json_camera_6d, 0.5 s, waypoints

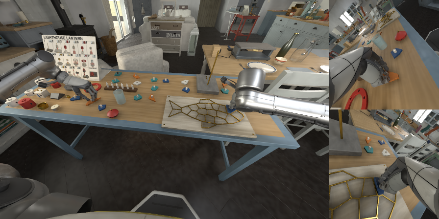R 362 -18 587, -5 65 75, 81 -42 42, 1, tips 17 41 134, 26 55 135, 6 61 135, -11 47 60. L -449 -66 665, 7 69 72, -98 17 -7, 15, tips 16 -34 134, 26 -65 135, 6 -65 135, -11 -43 72. Base. Head 7 45. Camera 441, 0 -70 -71
{"right": {"position": [0.362, -0.018, 0.587], "rotation": [-0.588, -0.631, 0.506, 0.807, -0.416, 0.419], "gripper": 0.001, "thumb": [0.017, 0.041, 0.134], "index": [0.026, 0.055, 0.135], "middle": [0.006, 0.061, 0.135], "ring": [-0.011, 0.047, 0.060]}, "left": {"position": [-0.449, -0.066, 0.665], "rotation": [0.177, 0.705, -0.687, -0.982, 0.175, -0.073], "gripper": 0.015, "thumb": [0.016, -0.034, 0.134], "index": [0.026, -0.065, 0.135], "middle": [0.006, -0.065, 0.135], "ring": [-0.011, -0.043, 0.072]}, "base": [0.000, 0.000, 0.000], "head": [0.126, 0.792]}

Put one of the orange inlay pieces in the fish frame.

{"right": {"position": [0.359, -0.014, 0.591], "rotation": [-0.590, -0.577, 0.565, 0.805, -0.478, 0.351], "gripper": 0.000, "thumb": [0.015, 0.052, 0.130], "index": [0.024, 0.049, 0.133], "middle": [0.006, 0.055, 0.132], "ring": [-0.011, 0.046, 0.060]}, "left": {"position": [-0.449, -0.066, 0.665], "rotation": [0.177, 0.705, -0.687, -0.982, 0.176, -0.073], "gripper": 0.000, "thumb": [0.017, -0.039, 0.135], "index": [0.026, -0.057, 0.135], "middle": [0.006, -0.057, 0.135], "ring": [-0.011, -0.043, 0.072]}, "base": [0.000, 0.000, 0.000], "head": [0.126, 0.792]}
